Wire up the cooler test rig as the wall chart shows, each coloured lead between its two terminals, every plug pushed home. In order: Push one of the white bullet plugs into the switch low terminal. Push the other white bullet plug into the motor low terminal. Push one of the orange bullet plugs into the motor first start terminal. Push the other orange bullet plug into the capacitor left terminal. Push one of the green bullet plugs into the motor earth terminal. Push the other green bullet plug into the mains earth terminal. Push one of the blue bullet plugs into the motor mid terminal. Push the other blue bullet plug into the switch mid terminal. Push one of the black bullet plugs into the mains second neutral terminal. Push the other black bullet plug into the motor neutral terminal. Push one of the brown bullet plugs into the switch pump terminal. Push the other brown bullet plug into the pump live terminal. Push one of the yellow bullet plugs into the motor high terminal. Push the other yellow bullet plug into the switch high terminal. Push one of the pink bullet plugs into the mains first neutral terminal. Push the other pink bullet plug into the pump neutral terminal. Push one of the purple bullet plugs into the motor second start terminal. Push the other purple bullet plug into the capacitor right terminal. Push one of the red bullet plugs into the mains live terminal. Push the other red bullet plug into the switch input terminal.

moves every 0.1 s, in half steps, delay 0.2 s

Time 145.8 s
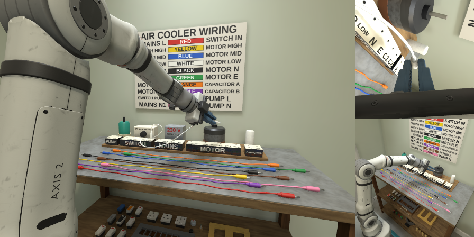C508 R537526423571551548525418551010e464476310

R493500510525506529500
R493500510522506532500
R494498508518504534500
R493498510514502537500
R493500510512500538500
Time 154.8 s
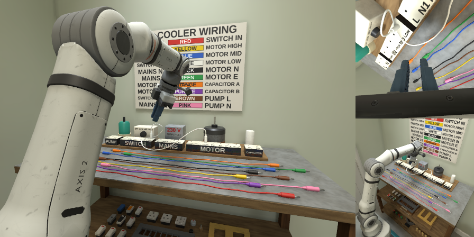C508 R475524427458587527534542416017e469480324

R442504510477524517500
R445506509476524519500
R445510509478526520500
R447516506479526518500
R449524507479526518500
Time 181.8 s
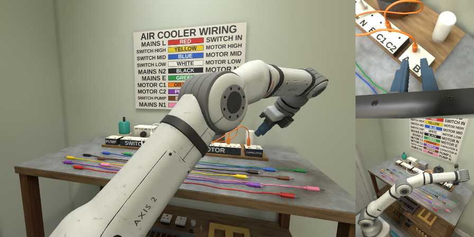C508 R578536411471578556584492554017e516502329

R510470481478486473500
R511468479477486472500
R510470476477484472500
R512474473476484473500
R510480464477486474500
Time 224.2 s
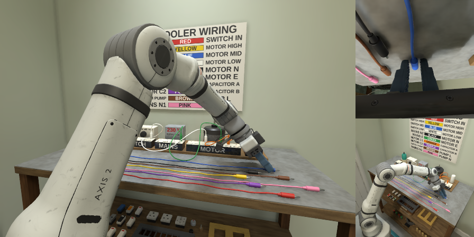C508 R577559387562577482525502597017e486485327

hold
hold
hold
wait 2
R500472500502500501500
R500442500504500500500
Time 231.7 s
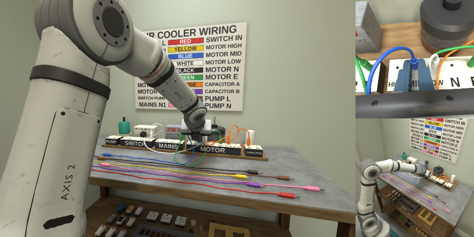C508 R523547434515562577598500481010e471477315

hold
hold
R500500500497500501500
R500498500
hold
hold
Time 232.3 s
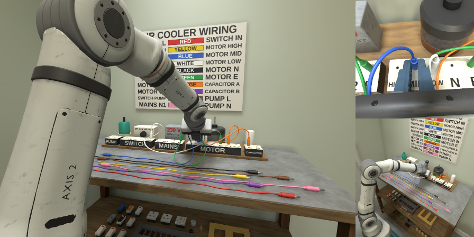C508 R523547434515564576598500481010e471477315

hold
hold
R500496500
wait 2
R500496500500500500515
R500496500500500500507
hold
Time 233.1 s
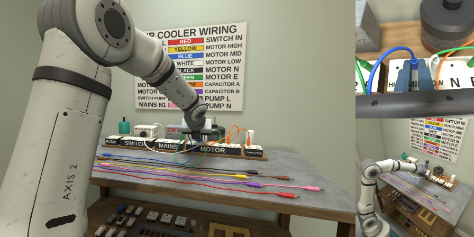C508 R523547434514564575598500481010e471477315

hold
R499498497
R497486485
R494468469
R491448452499502502500
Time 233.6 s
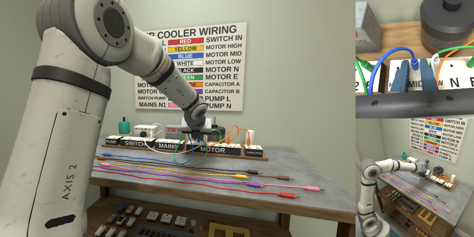C508 R522546434514564575598500481017e471477315

R488438446497504505500
R490430447492512514500
R490430454486518522500
R486438463481522526500
R477450472481524528500
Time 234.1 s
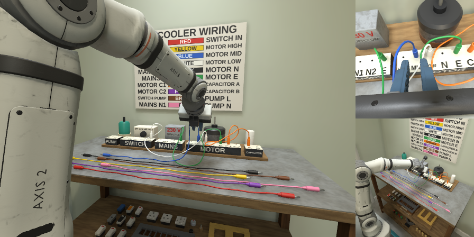C508 R520532422514567573597506475017e465474303

R462466482481524528500
R450476487483524527500
R442488490483522527500
R438494492483522527500
R438502497481522528500
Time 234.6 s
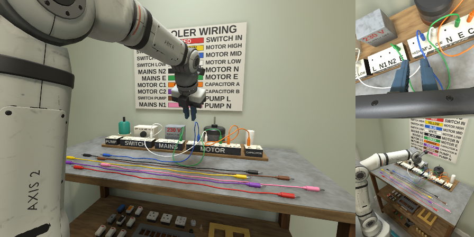C508 R511521416510581558586523454017e463474301

R436506500482524529500
R438508501483524527500
R436508500483522527500
R436506500482522529500
R436506500482522529500
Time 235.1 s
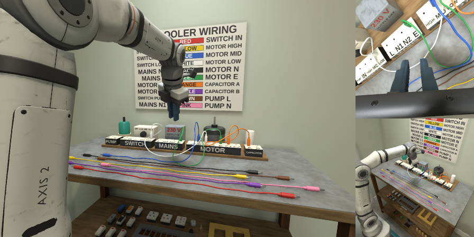C508 R495522416500590544567533433017e463474304

R436506502483522527500
R436506502483522527500
R436506500483522527500
R436506500482522529500
R434506501482522529500
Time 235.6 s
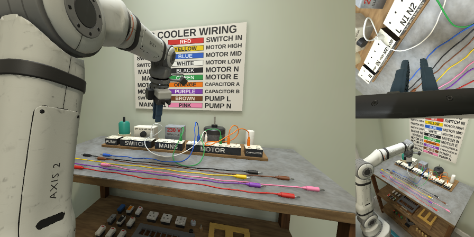C508 R478523416484594531543535417017e463475309

R434504501483524527500
R436504502483524527500
R436506502482522529500
R437510503482522529500
R437514503483522527500
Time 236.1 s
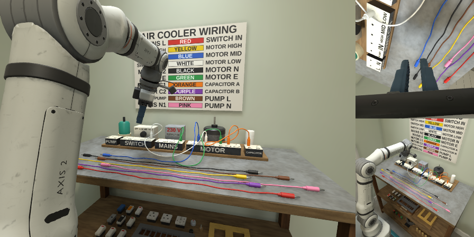C508 R461524417467592522516528405017e462476314

R440520502483522527500
R444530504483524527500
R451540503483524527500
R456550502485522528500
R464564504487518525500
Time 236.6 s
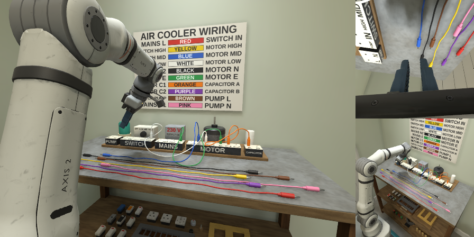C508 R446530418449585517491514401017e462477317

R471574503490514519500
R480572503494508511500
R487560502
R493536501
hold
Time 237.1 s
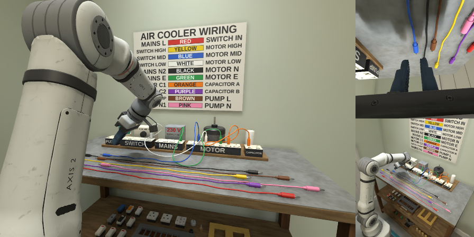C508 R439547419438577517477502403017e462478321

hold
hold
R485510503498500499500
R468520505
R460528508
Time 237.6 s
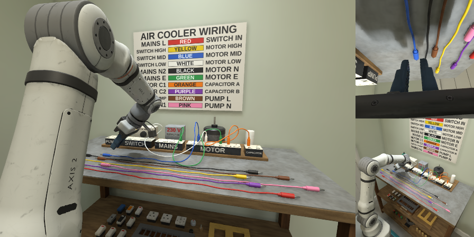C508 R438550419438577517477502403017e462479322

R464528508
R474524507
R483520502
R493516501
R497512501
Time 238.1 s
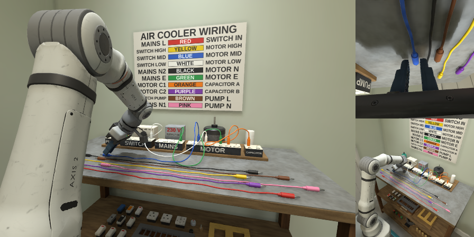C508 R429557421438577516477502403017e460480325

hold
hold
R500500500500500500483
hold
hold
hold
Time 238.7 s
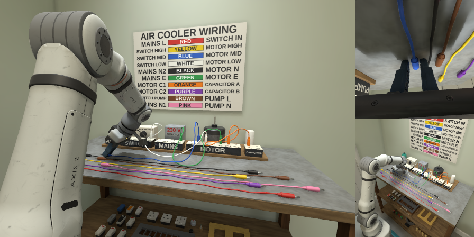C508 R429559421438577516477502403017e460480326

hold
hold
hold
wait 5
R500474500
R500446500503500499500
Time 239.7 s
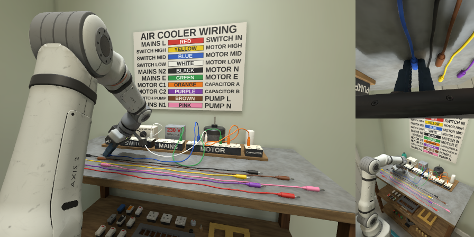C508 R429559421438577516477502403010e460480326

R503418504511500497500
R504406509521500495500
R510404519529500493500
R515410526536500492500
R521418534539500491500
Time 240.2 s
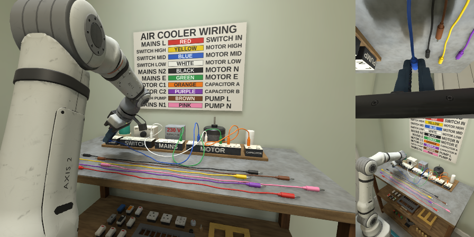C508 R429541422440577524477512403010e459478320

R524420535539500491500
R528430537539500491500
R530444537539500491500
R533462536538500488500
R534478534536498483500
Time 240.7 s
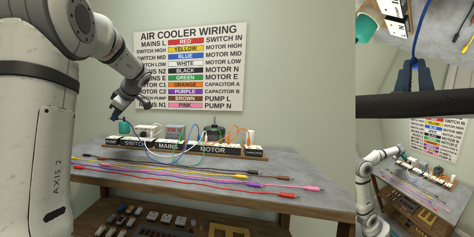C508 R435522431446569548480545413010e459476311

R533492531532498478500
R531498528526498473500
R526500523521498468500
R522498518517496464500
R520498513513496462500
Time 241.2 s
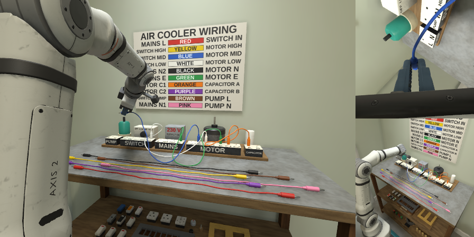C508 R443518438457562565492570429010e459475309

R520498513509496462500
R520500513505496462500
R521500511500496462500
R519500510498496461500
R520500509496498461500
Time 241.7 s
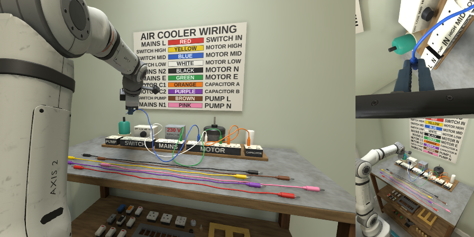C508 R449518442476567570520574436010e458475309

R520500509491500461500
R520498509491500461500
R519498510491500461500
R519500510491502461500
R519500510491502461500
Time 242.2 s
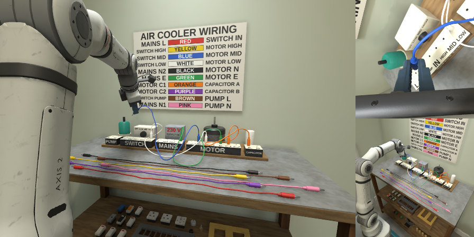C508 R454518444499576565545559432010e457476314

R519500510491502461500
R517500511491504461500
R515500510491504461500
R513500509491504461500
R513500509489504460500
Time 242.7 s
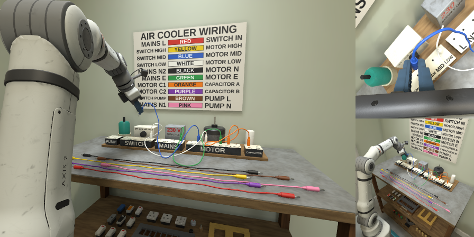C508 R458518447527576559559535427010e454478321

R512502511489506460500
R510508510490506463500
R508536506492508468500
R504566505493508476500
R503584504494506486500
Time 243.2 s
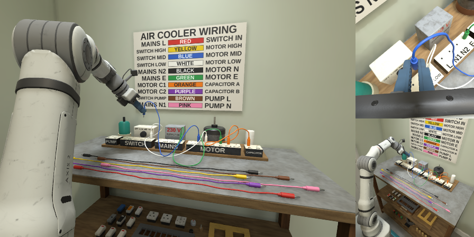C508 R461519450552569551563509423010e449482330

R503582499
R501568498
R501552498
R500530500
hold
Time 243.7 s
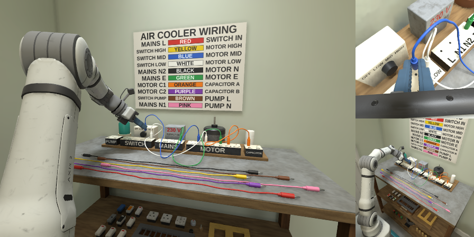C508 R462539450562564546561499420010e447484335

hold
hold
R498500499
R496504498
R495510497
R496512498
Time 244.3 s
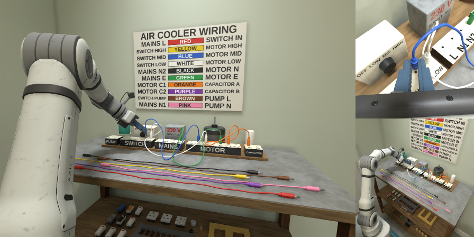C508 R462542450561564546561499420010e447485335

R498512499
R500510500
R500512500
R500514500
R500518500
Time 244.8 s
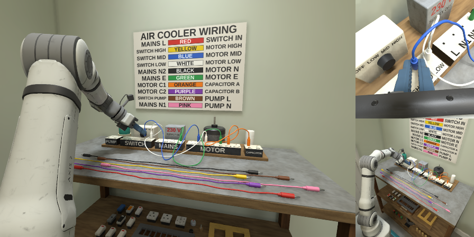C508 R461544450562564547561499420010e446485336

R498516499
R498516499
R498518499
R498522499
R499524502
